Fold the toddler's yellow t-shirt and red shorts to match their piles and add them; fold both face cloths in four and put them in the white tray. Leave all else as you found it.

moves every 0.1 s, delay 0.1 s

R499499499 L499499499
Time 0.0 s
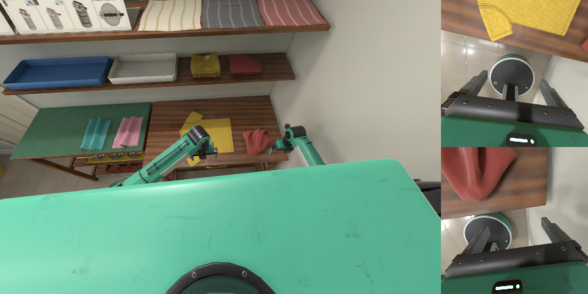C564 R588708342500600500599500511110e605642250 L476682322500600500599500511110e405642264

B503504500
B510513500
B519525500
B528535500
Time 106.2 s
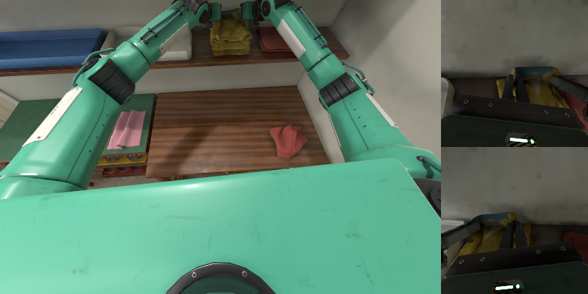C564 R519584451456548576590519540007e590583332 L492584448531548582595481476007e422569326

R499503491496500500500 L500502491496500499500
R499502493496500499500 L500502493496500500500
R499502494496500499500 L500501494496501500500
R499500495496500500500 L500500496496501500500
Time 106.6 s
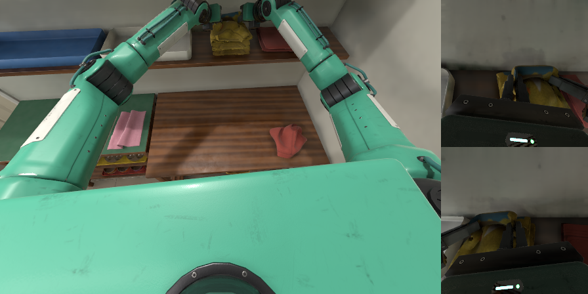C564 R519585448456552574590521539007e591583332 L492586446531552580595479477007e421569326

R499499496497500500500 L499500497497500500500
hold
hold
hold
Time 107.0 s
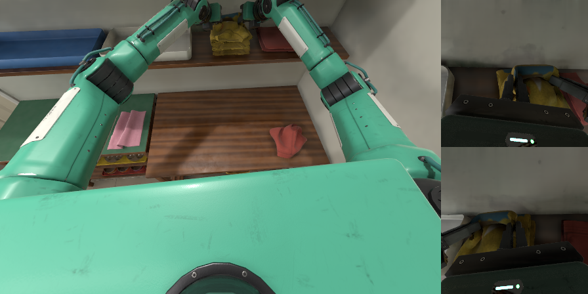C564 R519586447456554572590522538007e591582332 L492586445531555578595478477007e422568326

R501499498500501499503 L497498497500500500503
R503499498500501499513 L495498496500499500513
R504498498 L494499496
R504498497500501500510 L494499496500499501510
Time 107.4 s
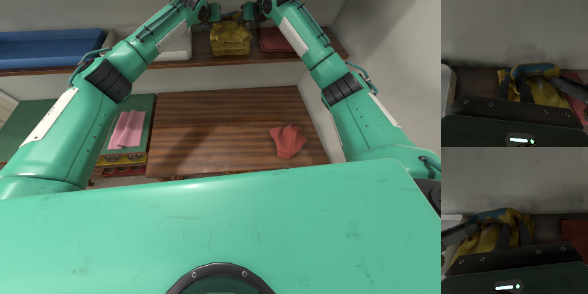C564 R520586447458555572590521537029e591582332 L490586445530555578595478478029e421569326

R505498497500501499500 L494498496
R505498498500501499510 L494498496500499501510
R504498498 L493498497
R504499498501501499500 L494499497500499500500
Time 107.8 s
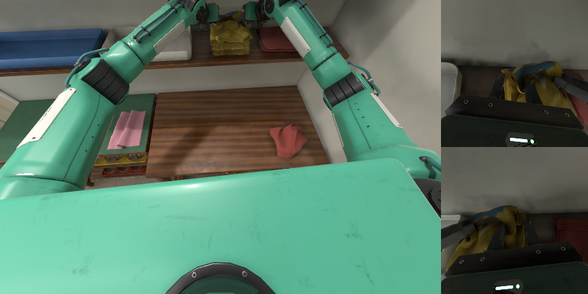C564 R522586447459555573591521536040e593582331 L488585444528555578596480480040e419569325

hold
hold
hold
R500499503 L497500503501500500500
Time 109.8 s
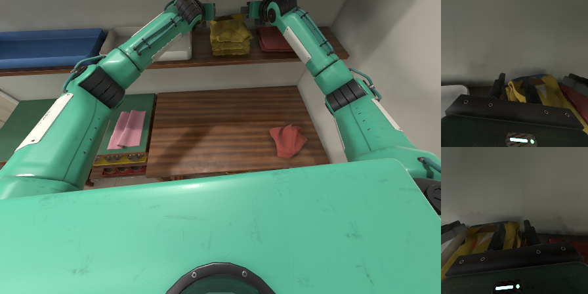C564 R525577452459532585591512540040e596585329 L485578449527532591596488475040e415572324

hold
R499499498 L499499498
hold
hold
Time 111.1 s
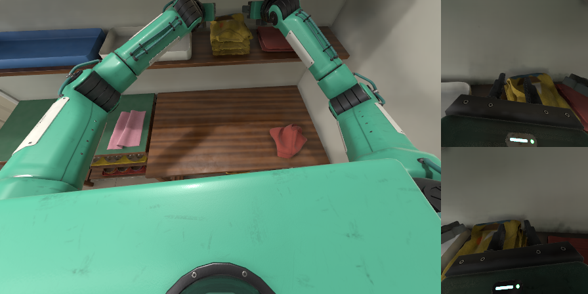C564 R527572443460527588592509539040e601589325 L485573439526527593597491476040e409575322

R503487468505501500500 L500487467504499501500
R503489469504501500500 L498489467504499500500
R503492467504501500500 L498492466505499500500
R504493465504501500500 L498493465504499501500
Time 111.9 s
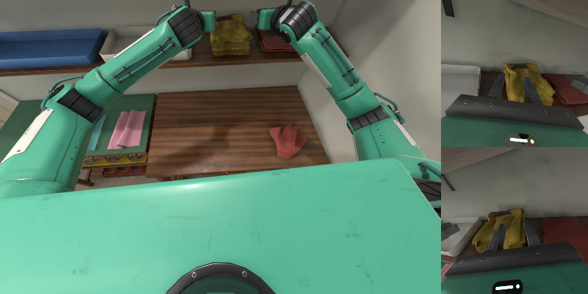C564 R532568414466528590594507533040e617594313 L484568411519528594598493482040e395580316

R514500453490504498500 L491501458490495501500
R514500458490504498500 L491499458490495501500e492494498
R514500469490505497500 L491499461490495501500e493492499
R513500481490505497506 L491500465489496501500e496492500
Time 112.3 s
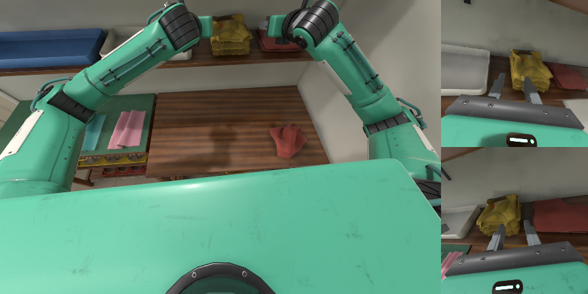C564 R539568397473541587596508526040e624590309 L480568394513541590599492490040e391578315

R510501491488506497500 L492502470489496502500
R508503497487507497507 L492505472489497502500
R508506500487508497500 L492509473489498502500
R509509500488508497506 L492512474489498503500
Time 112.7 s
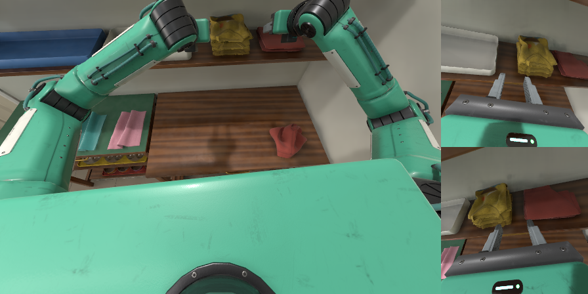C564 R543570395483557581599508515052e622586312 L477571382508554583600493495040e390577315

R509512500488508496500 L492515476489497503500
R509515500488509496506 L493518478489497502500
R509517501487509497500 L492521480489498502500e499503498
R508520501487508497506 L492523482489498503500e498503498
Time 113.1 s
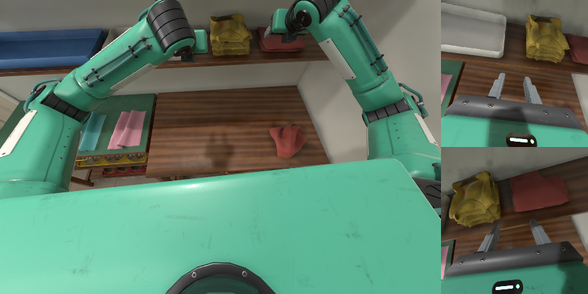C564 R548577396496571570600504501064e618585316 L474578373503567574600496499040e389578314

R509521501488508497500 L492524484489498503500
R509520501489508497500 L493522485490498502500
R505513500493505498500 L495514490494499501500
hold
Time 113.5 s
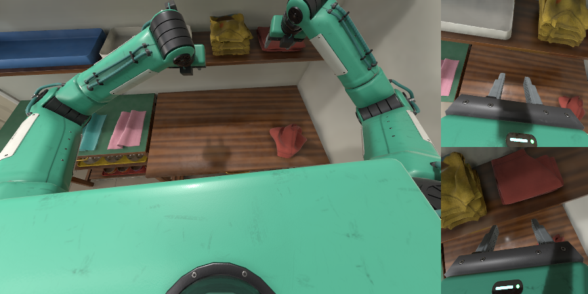C564 R551585397505581559600500491070e615585318 L472587368499576565600500502040e389581313

hold
hold
hold
hold
R500499500 L500499500
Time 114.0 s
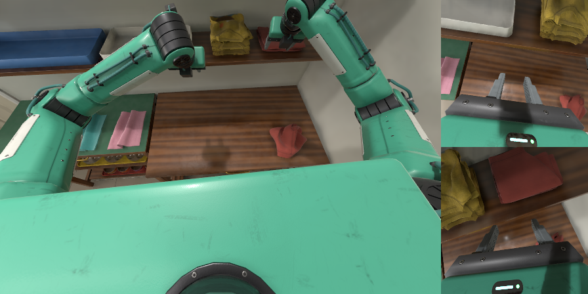C564 R551585397506581559600500491070e615585319 L472587368499576564600500502040e389581313

R501499500
L500499500
L500499499
R499499499
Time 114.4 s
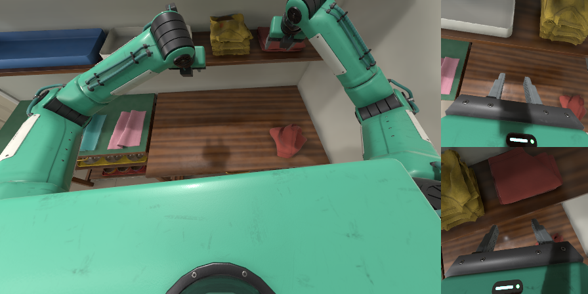C564 R551585397506581559600500491070e615585318 L472587368499576564600500502040e389581313

hold
R499500498
R499504497499499499500
R500509495498496498500
R501515494497494497500e499511496
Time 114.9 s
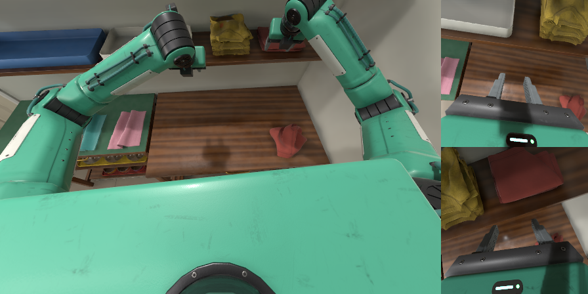C564 R551587397505581558600498493070e616586318 L472587368499576564600500502040e389581313

R502520491496492496500e498518493
R502525489494490495500e497522491
R503529487494489495500e498524488
R504534485493488495500e499527485
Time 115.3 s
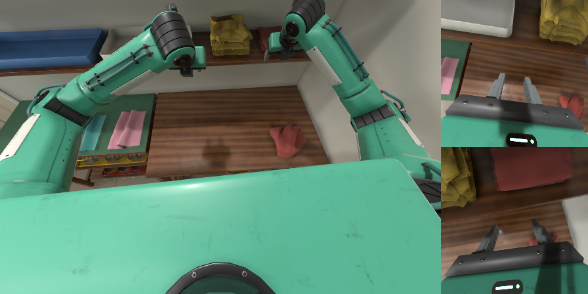C564 R553600392503586551599491510070e616595313 L472587368499576564600500502040e389581313

R506537482493486494500e499529482
R508540479492484493500e499531479
R509543476492483493500e500532475
R510543474492482494500e500531472
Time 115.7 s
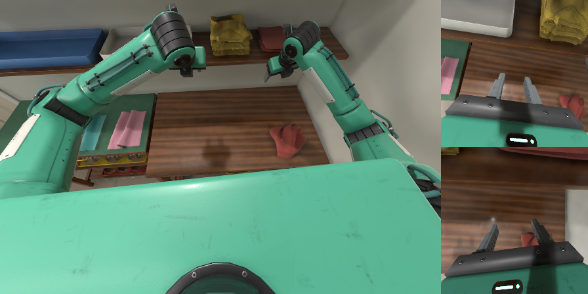C564 R557618383500591541593485535070e616607304 L472587368499576564600500502040e389581313

R512544471491482494500e500531469
R515545468491482494500e500530466
R517544466491481494500e501528464
R518542464491481495500e501526462
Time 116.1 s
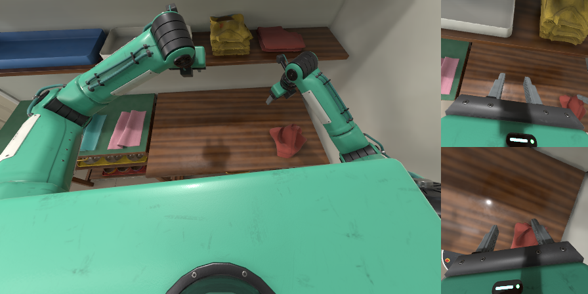C564 R563635372498595530580484558070e617620289 L472587368499576564600500502040e389581313

R518541462491482495500e501523461
R519539460492482495500e501520460
R519535460492482496500e502517461
R520532461492483497500e502514462
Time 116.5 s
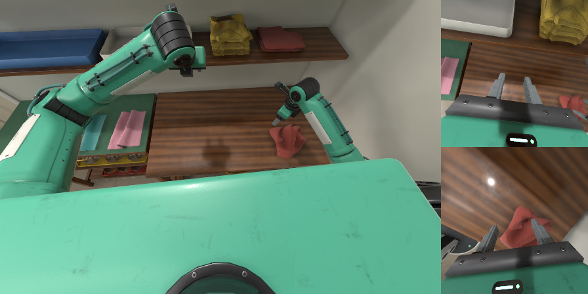C564 R571651356497598518560488579070e619628272 L472587368499576564600500502040e389581313

R519529463493485497500e501510464
R518525464494486497500e501508466
R517521466494487497500e501506469
R516518469494489498500e501504474
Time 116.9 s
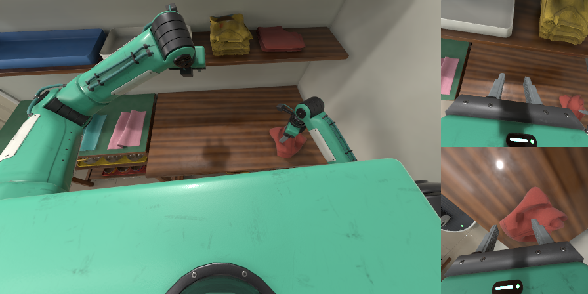C564 R580664339498600506540495592070e620632256 L472587368499576564600500502040e389581313

R514515473495491498500e501502477
R511511477496492498500e501501482
R508507482497494499500e500501486
R506505487498496499500e500501491
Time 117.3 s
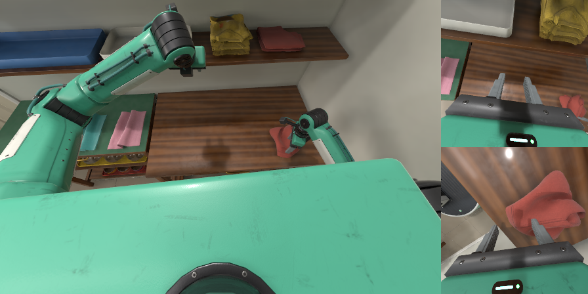C564 R584668332499600501531499595070e620632247 L472587368499576564600500502040e389581313

R503502493e500500496
R500500497499499500500e499500501
hold
hold
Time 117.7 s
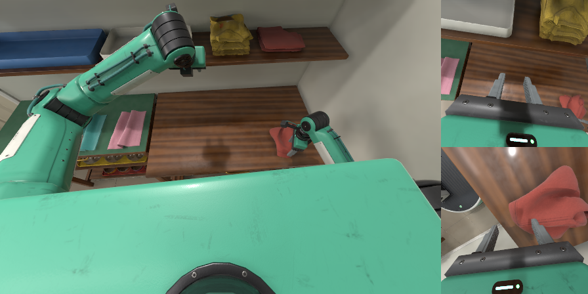C564 R585669330500600500529500596070e620632245 L472587368499576564600500502040e389581313

hold
R500506498500500500492
R501513496500500500484
R502517496
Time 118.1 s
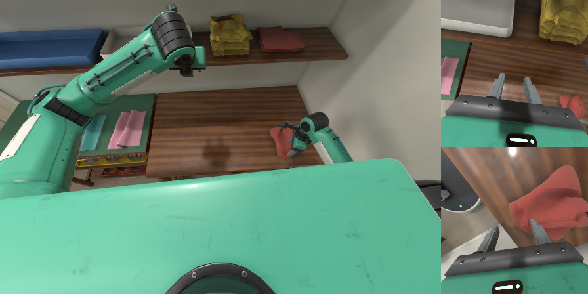C564 R585672329499600500528501596054e620633244 L472587368499576564600500502040e389581313

R502517497501500500492
R501517497
R501515497
R501509498
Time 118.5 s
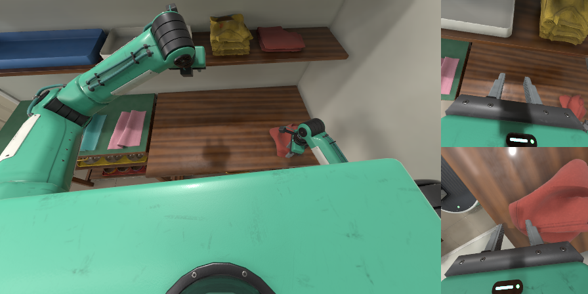C564 R586680328499600500528500596046e620633242 L472587368499576564600500502040e389581313

hold
hold
hold
R498506500502500499500
R496514500504500498500
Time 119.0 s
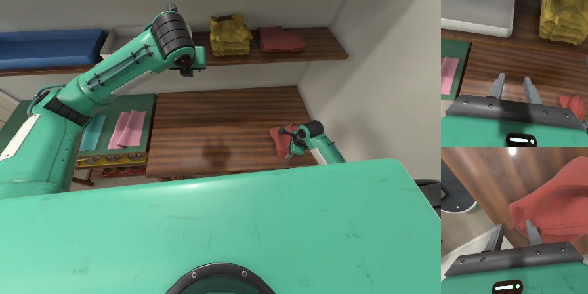C564 R586681329500600501528499596046e619633241 L472587368499576564600500502040e389581313

R496516499506500498500
R497514499506500498500
R498511499
R499510500e494505498
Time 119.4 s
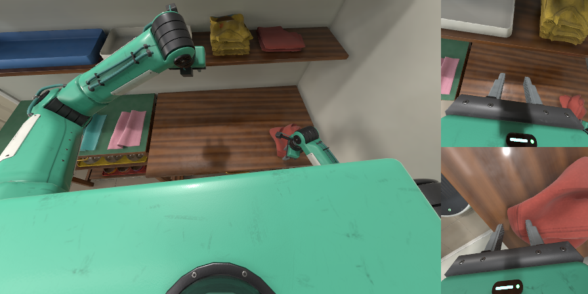C564 R585687329502600508528492596046e618634238 L472587368499576564600500502040e389581313

R499508500
R499507500
R500506500
R500504499
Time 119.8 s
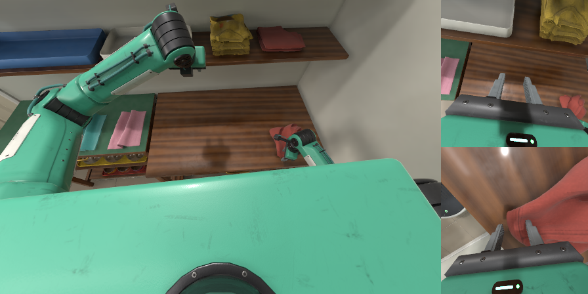C564 R585691329502600508528492596046e616635237 L472587369499576564600500502040e389581313

R499502499
hold
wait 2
R500501500
R501501502500500500493
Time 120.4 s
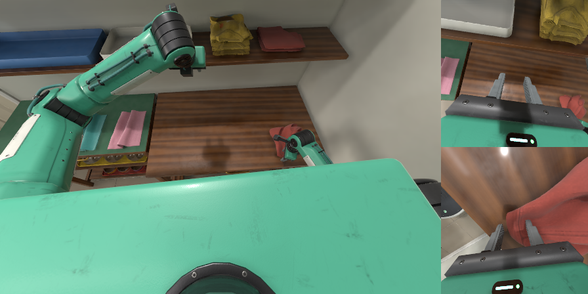C564 R585692329502600508528491596046e616635238 L472587369499576564600500502040e389581314

R501501503
R501500502500500500493
R501500502
R501501502500500500494
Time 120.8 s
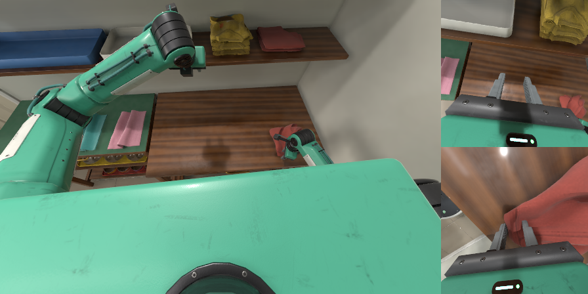C564 R586692331502600509528491596032e616635238 L472587369499576564600500502040e389581313

R501501502
R501501501499500500493
R501501502
R501501502500500500493
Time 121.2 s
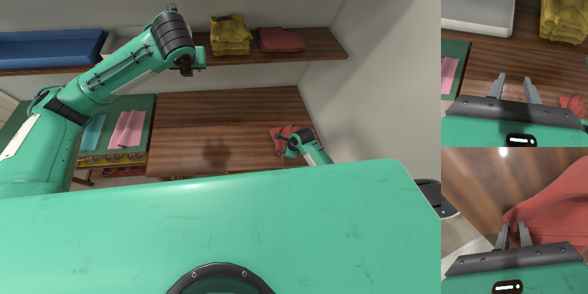C564 R586692332502600509528491596020e616635240 L472587369499576565600500502040e389581314

R501501503
R501501502500500500495
R501501502
R501501502
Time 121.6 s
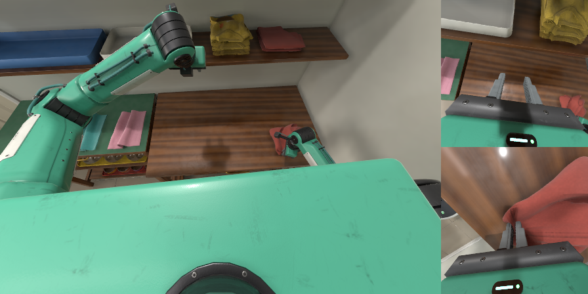C564 R586691334502600509528491595007e616635241 L472587369499576565600500502040e389581314

hold
hold
hold
R500501499499500499495
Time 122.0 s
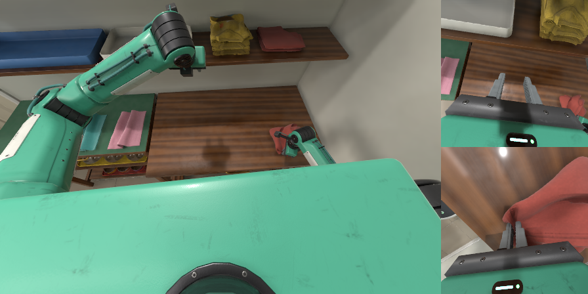C564 R587691334502600509528491595007e616635241 L472587369499576564600500502040e389581314

hold
R500502499500500500500
hold
hold
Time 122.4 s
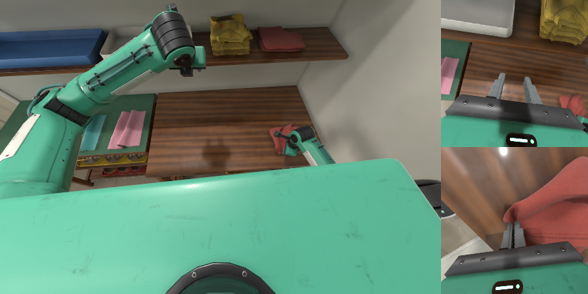C564 R587691334502600509528491596003e616635242 L472587369499576565600500502040e389581314

hold
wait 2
R499492500499499502500 L490499495500505500505
R499483501499498505500 L481500490501511500503
R498477502499498506500 L477500488502513499500
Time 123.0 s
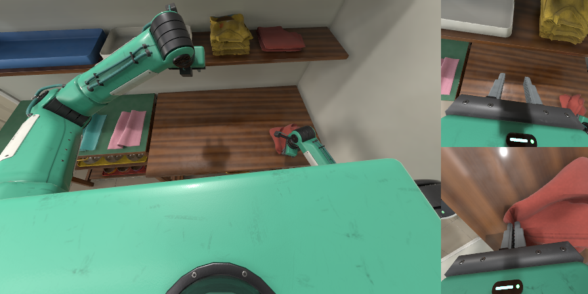C564 R586689334500600508527492596003e617635242 L469587367502576565600500497044e383581310

R496476502499498506500 L478500487502513499500
R497476504499497506500 L479499489502513499500
R497476504499497506500e502498508 L480501490501514500503
R496475504499498506500e501499508 L481502491501514499500
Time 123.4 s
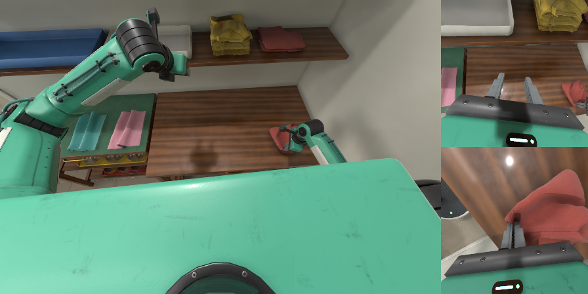C564 R586680336491599506524496597003e620633245 L461588363516574565597499477044e369582299

R494475503499498506500e501499509 L482502490502513499500
R494475504499497506500e502499511 L484501490502513499500
R493474505499497507500 L487501491502514500503
R491473505500497507500 L490502492502514499500
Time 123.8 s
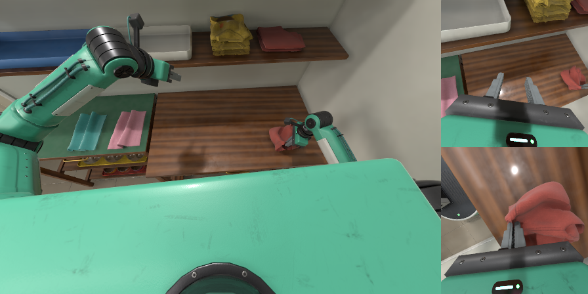C564 R583668338480598504521500598003e621632249 L453589359531573562590499456049e359582287

R489472505501497507500 L492502492501513499500
R486472505501496508500e508491514 L494502492501513499500
R483472505501496508500e510489516 L496501493502513499500
R480470505501497508500e508491518 L498501493502513499500
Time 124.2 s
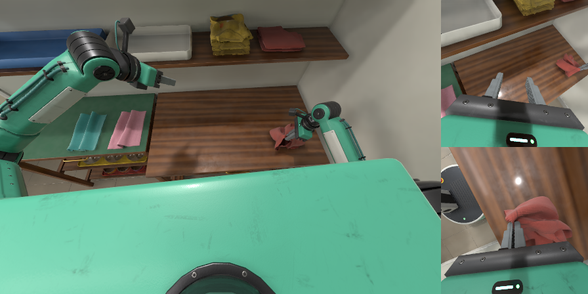C564 R578658341471596504516500599003e623629254 L451590357542571557581499441049e353582279

R476469505501497508500e508490520 L499503493501513498504
R474468505501496508500e504492522 L500503494501514497500
R472468505501496509500e503491523 L500502494502513497500
R471469505501497509500e503491523 L501502494502513497500
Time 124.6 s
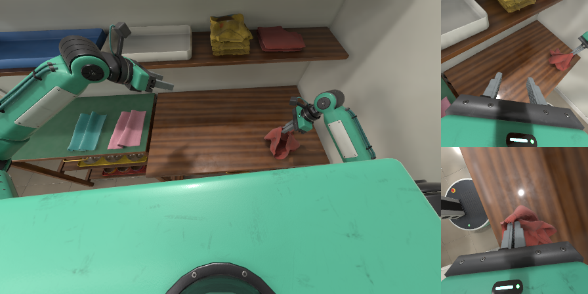C564 R568645343460592504511500599003e626626262 L450591354554568549568499426053e350582273

R471470505501497508500e497495524 L501503494502513497500
R471471505501497508500 L502503494501513497500
R472472504501496508500e493498522 L502503494501513498503
R473473504501496508500e498492522 L502504495502513498500
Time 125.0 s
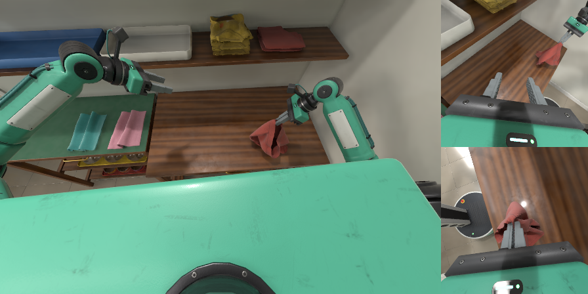C564 R554631346449586503506500600003e624624271 L451592352566565537550498414053e349583271

R474474504501497508500e495495522 L503504494502514497500
R475475504500497507500 L503504494501514497494
R476476503500497506500 L502504495501513497500e503506502
R477477503500497505500 L502504496502513497500e505506504
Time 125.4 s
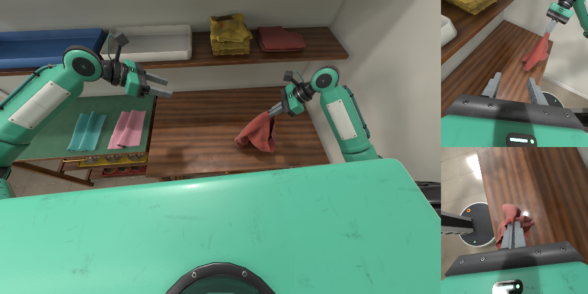C564 R543621348441581501501500600003e620623280 L452594350575561524532498405050e350585271

R477478503500497505500 L504505495502513497500e506507506
R478478503500497505500 L505505495501513498500
R479479503500497505500 L504505495501512498500
R479480504500497504500 L503502497501508498500
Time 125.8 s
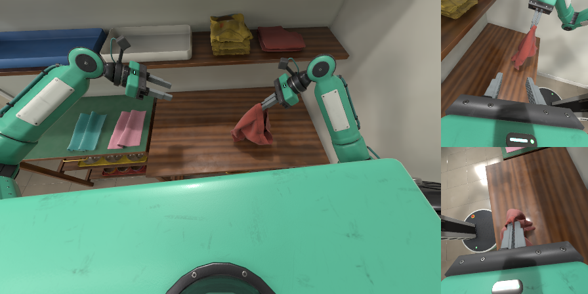C564 R534612349435576498497501600003e614623289 L454597349581558511514500401050e352588273

R478481503500497504500e489494520 L501500498
R478481503500498505500e495489519
R478481503500498505500e492491518
R478482503500497505500
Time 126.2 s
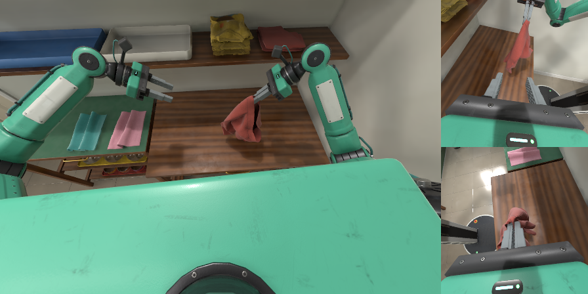C564 R526605351432573496494501600003e610620297 L454597348582557509511500401050e353589273

R477483503500497505500
R478484502500497505500
R481485501500498504500
R489490500500499503500
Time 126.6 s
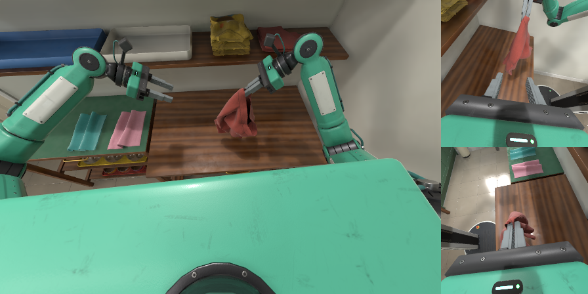C564 R515598352427568492489500599003e603620303 L454597348582557509511500401050e353589273

R496496499
hold
hold
hold
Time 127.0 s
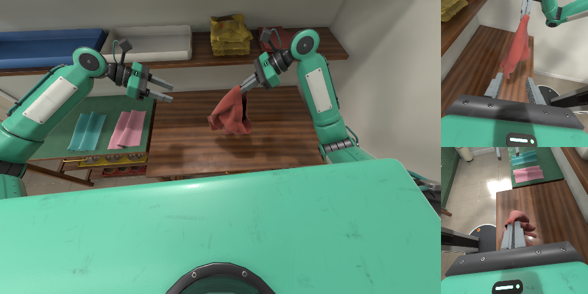C564 R514598353426567492489500599003e602620303 L454597348582557509511500401050e353589273

hold
R501499499
R502499499
hold
